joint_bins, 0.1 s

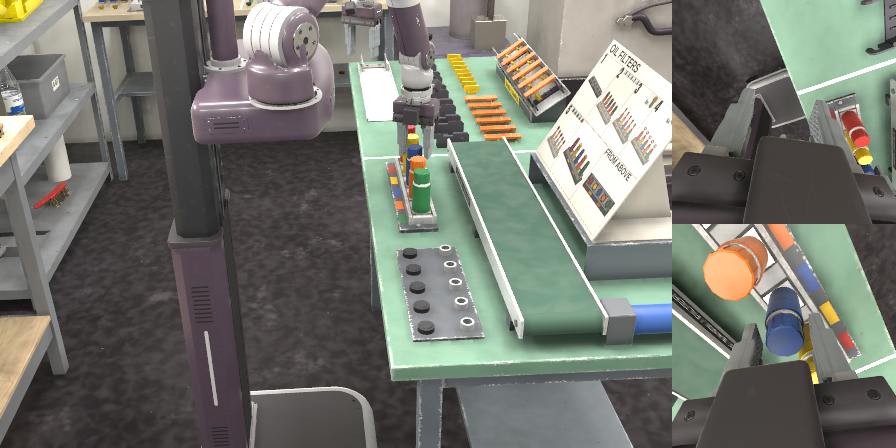R joints -49 48 33 75 0 24 164, 337 128 974, -1 -1 -100, -90 43 0, 49. L joints 57 25 18 114 0 23 0, 245 477 1111, 0 0 -100, 84 -55 0, 57. Torso joints 911. Base. Camera 112 -1519 1683, 2 88 -47, 100 -4 -4

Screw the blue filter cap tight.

128 128 128 128 127 129 107 132 128 128 128 128 128 128 128 154 128 128 128 128
